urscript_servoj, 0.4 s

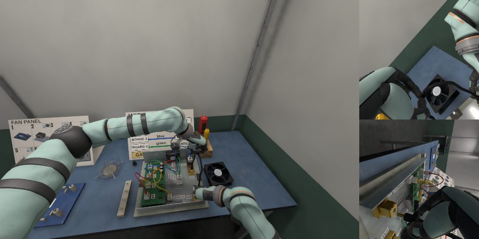R joints 3 20 -24 126 58 -70 -60, 392 -69 98, 73 12 -67, -13 99 3, 1, tips 14 29 104, 14 47 105, 6 38 53. L joints 84 35 -68 94 108 -66 10, 456 -60 242, 0 0 -100, -16 99 0, 0, tips 15 -32 91, 16 -46 91, 5 -37 53. Torso joints 296. Base. Camera 123 2 643, 82 3 -57, 3 -100 0
servoj([0.0574, 0.3447, -0.4127, 2.2033, 1.0040, -1.2271, -1.0500]) # right
rq_move(251) # right
set_thumb([0.014, 0.029, 0.104]) # right
set_index([0.014, 0.047, 0.105]) # right
set_middle([0.006, 0.038, 0.053]) # right
servoj([1.4627, 0.6136, -1.1835, 1.6352, 1.8922, -1.1437, 0.1726]) # left
rq_move(255) # left
set_thumb([0.015, -0.032, 0.091]) # left
set_index([0.016, -0.046, 0.091]) # left
set_middle([0.005, -0.037, 0.053]) # left
set_torso([0.296])
set_base([0.000, 0.000, 0.0000])

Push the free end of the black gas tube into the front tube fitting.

servoj([0.0528, 0.3379, -0.4186, 2.2104, 0.9989, -1.2405, -1.0358]) # right
rq_move(255) # right
set_thumb([0.014, 0.039, 0.101]) # right
set_index([0.016, 0.037, 0.101]) # right
servoj([1.4578, 0.6139, -1.1787, 1.6341, 1.9104, -1.1520, 0.1459]) # left
set_thumb([0.015, -0.039, 0.087]) # left
set_index([0.017, -0.039, 0.088]) # left
set_middle([0.005, -0.038, 0.053]) # left
set_base([0.000, 0.000, -0.0003])
